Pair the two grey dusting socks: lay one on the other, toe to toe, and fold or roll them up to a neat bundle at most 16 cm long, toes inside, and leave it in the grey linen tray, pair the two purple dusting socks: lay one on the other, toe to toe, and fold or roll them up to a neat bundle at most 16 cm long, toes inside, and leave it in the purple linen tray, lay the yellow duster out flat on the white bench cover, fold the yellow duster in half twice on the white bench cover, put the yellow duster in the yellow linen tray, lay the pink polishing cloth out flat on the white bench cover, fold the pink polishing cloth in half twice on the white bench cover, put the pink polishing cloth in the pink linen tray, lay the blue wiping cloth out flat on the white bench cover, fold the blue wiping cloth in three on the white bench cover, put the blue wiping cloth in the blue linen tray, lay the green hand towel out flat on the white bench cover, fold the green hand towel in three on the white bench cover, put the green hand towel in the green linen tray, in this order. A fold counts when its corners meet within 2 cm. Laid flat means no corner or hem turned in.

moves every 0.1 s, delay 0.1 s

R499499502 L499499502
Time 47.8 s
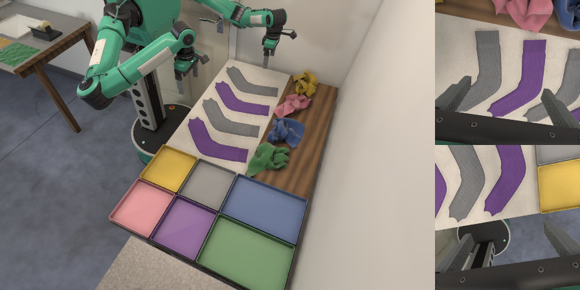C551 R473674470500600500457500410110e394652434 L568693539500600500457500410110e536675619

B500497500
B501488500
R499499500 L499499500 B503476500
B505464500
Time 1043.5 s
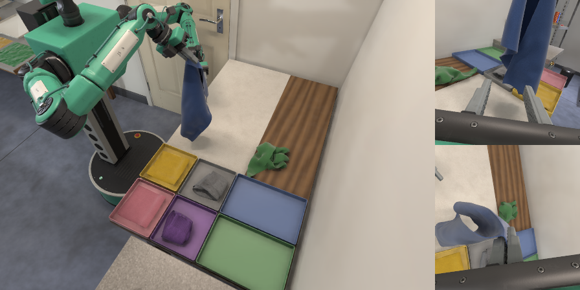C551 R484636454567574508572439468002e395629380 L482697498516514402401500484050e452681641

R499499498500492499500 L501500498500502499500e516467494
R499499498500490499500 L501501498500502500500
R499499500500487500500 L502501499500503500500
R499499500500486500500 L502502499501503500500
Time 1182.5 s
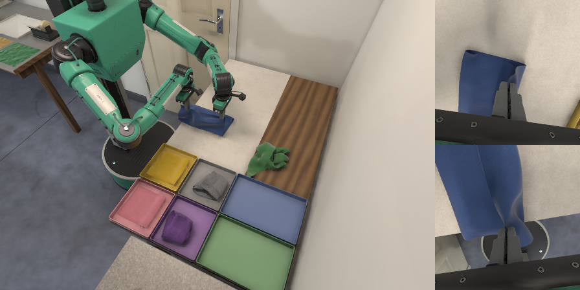C551 R465735499500600500458500409002e415694422 L510730479500600500458500409002e488697567

R507506516 L508508520
R507507515 L507508518
R506507512 L507508516
R504506511 L505508513
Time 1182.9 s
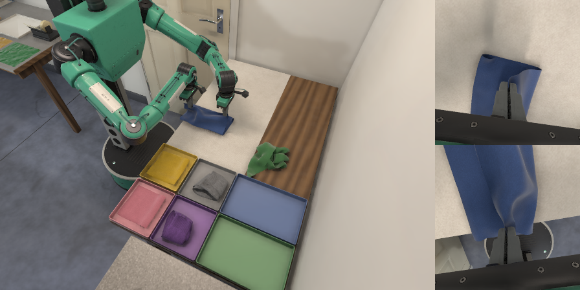C551 R468738505500600500457500409002e419696428 L514734486500600500458500409002e489700574

R502504506 L503505508
R500501503
R499499500
hold
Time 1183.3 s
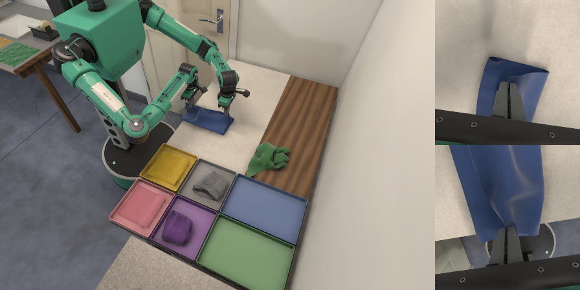C551 R469739507500600500457500410002e420697429 L515736488500600500458500409002e489701576

hold
hold
hold
hold
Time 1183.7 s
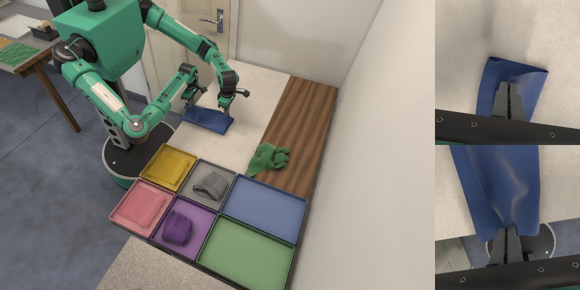C551 R469739507500600500457500409002e420697429 L515736488500600500458500409002e489701576

hold
hold
hold
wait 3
R501502505 L500503502
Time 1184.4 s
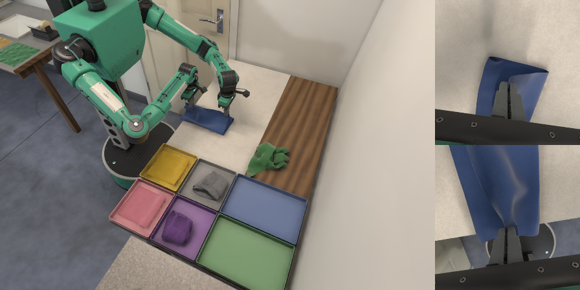C551 R469739507500600500457500410002e420696429 L515736488500600500458500409002e489701576

R503506509 L501507504
R504509512 L502510507
R505511513 L502511508
R504513513 L502513507
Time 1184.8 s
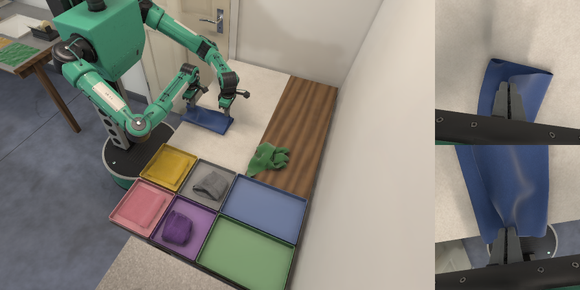C551 R471743511500600500457500409002e422698433 L516740490500600500458500409002e489702578

R503515511 L502514506
R502515508 L502514505
R500514504e500503504 L501514504
R499512503 L500512503
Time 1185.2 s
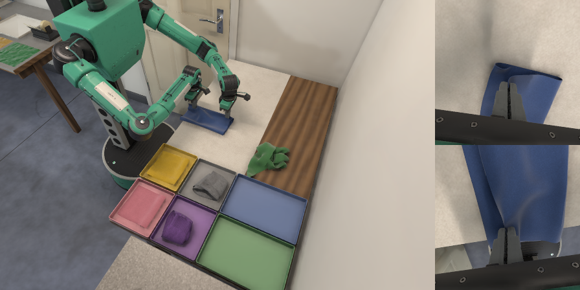C551 R472749514500600500457500409002e422701436 L517746493500600500458500409002e488705580

R499509502 L500509502
R499505501 L499505502
L499501501
hold
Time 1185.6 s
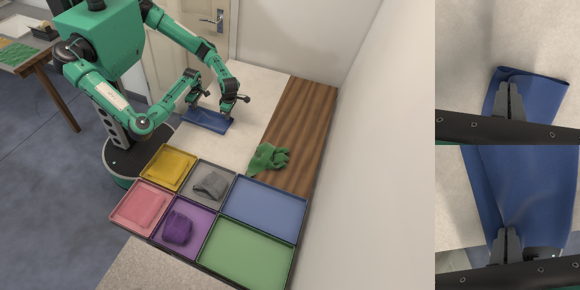C551 R472752515500600500457500409002e422702437 L517749493500600500458500409002e487706581

hold
hold
hold
R499499500 L499499499
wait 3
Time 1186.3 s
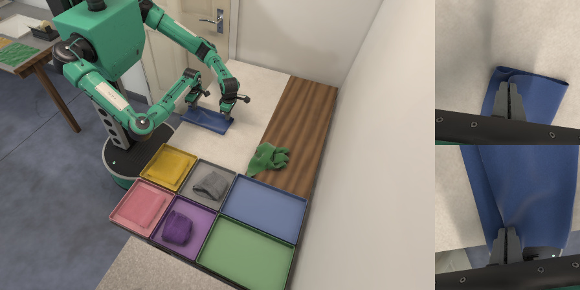C551 R472752515500600500457500409002e422702437 L517749493500600500458500409002e487706580

R500496502 L500497502
R500493505 L501497504
R501491508 L501497505
R501492509 L501498506
R501496508 L502499506
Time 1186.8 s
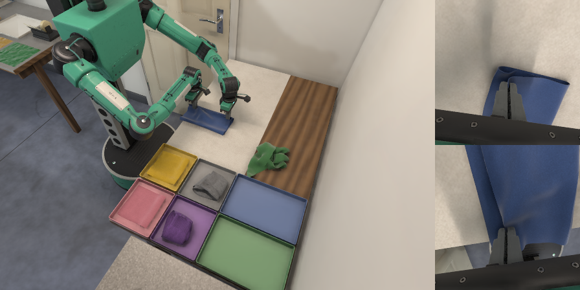C551 R473750516500600500457500410002e423701438 L517748494500600500458500409002e488706581

R501500508 L502501506
R501503507 L502502505
R501503506 L501502504
hold
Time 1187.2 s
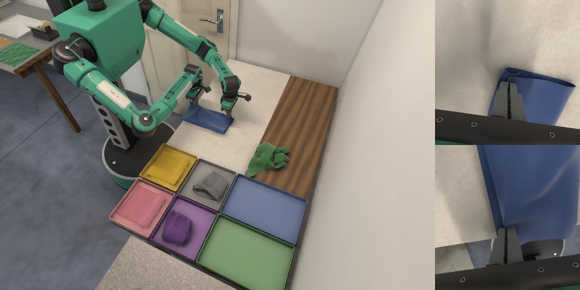C551 R474750520500600500457500410002e425701441 L519749496500600500458500409002e488706583

L499500501
hold
hold
R499500500
R499502500 L499503500
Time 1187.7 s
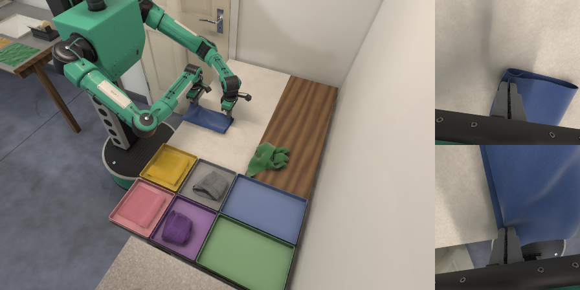C551 R474750520500600500457500409002e425702441 L519749497500600500458500409002e488706584

R499503500500500500514 L499505501500500499514
R500502502500500500510 L500504502500500499510
R501500504500500500516 L502501504500500500520
R502500506 L502500506
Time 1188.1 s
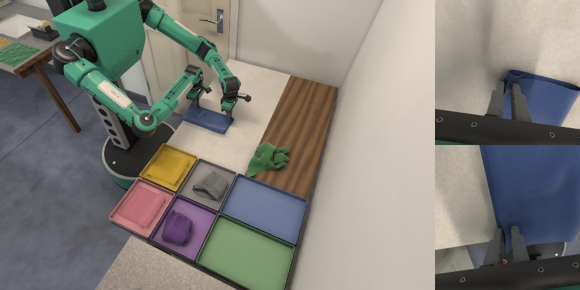C551 R474752521500600500457500410012e425702442 L519751497500600500458500409014e487707584

R502501506500500500521 L502501507500500500512
R502500506 L502500506
R502499506 L503499506
R502499506 L502499506
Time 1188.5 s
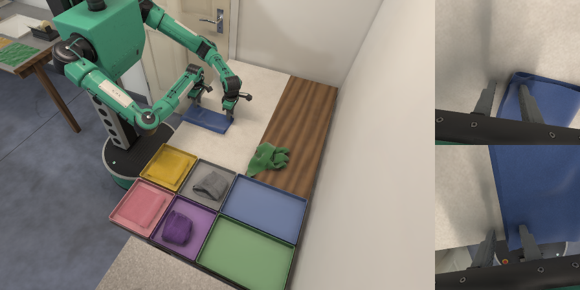C551 R475752523500600500457500410036e426702444 L520752500500600500458500409036e488707586

R502499506 L501500506
R502498506 L501499506e503497505
R502497506 L502497507
R501494506 L502493506
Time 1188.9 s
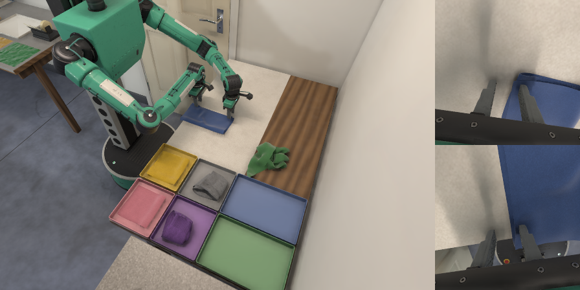C551 R477752526500600500457500410036e428702447 L522752503500600500458500409036e489706590

R501489505 L501488504
R500481503 L500481502
R499477500e506488498 L499477501
R498483499 L498483500
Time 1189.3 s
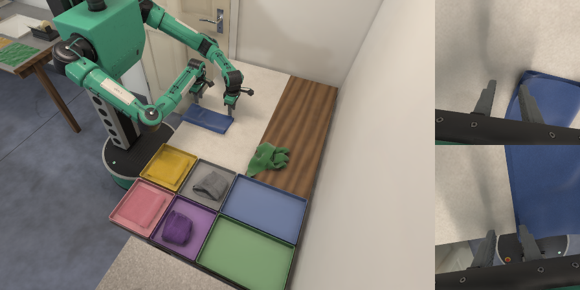C551 R477746528500600500457500409036e429701448 L522746504500600500458500409036e490705590

hold
L499499500
hold
hold
L496503498502500499500
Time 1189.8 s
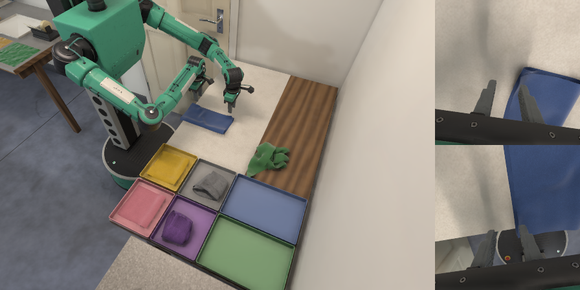C551 R477743527500600500457500410036e430698447 L522743504500600500458500409036e490704590

L493507497504500498500
R499499500 L491510496505500497500
L491511496505500497500
L491511497505500498500
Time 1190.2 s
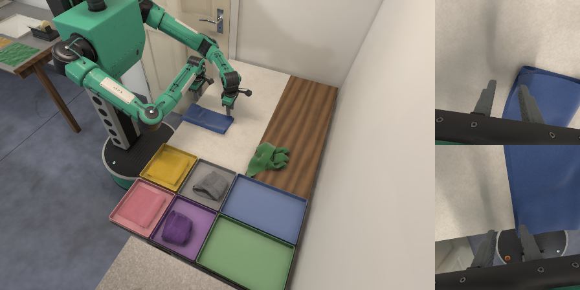C551 R477743527500600500457500410036e430698448 L520747503503600506458506410036e490704588

L492510497505500498500
L495509498
L498508498
L499506500
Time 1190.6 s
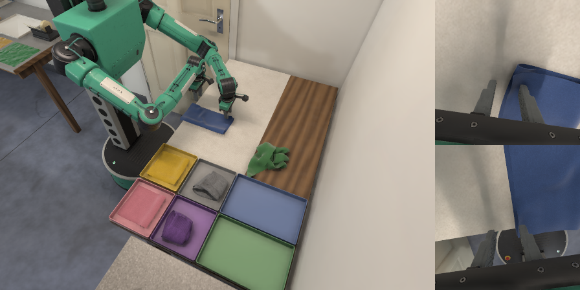C551 R477743527500600500457500410036e431698448 L518752502505599511458512410036e488706585

L499504500
L501501499
L502500499
L503499498
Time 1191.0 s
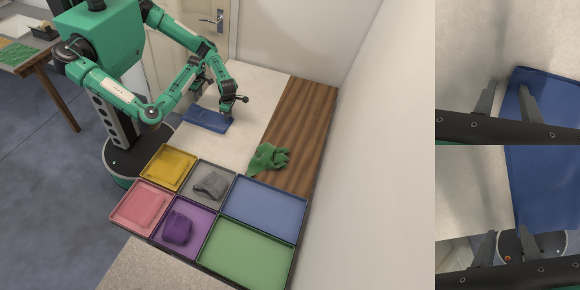C551 R477743527500600500457500410036e431698448 L518753502505599511458512410036e488706584

L505499498
L506499498
L505499498
L502495499
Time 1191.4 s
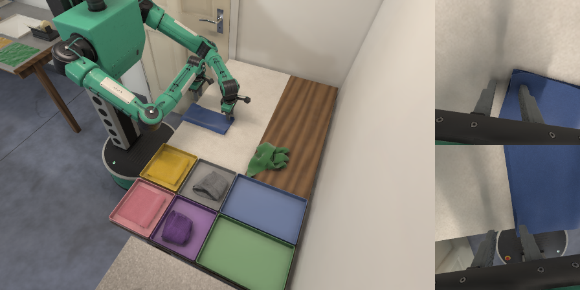C551 R477743527500600500457500410036e431698448 L521753501505599511458512410036e488705583

L500490499
L500482500
L499477500
L499483500
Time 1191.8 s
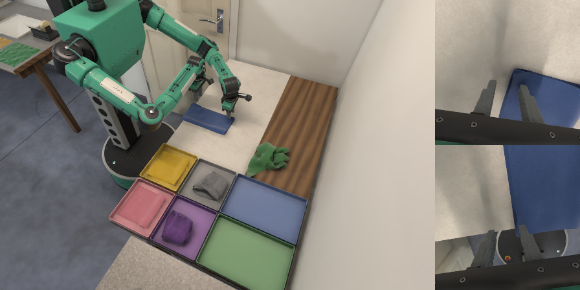C551 R477743527500600500457500410036e431698448 L521747501505599511458512410036e490703583

hold
hold
hold
R496498496497496498500 L496496504501505497504
R492497492495493497504 L493493508501509495500
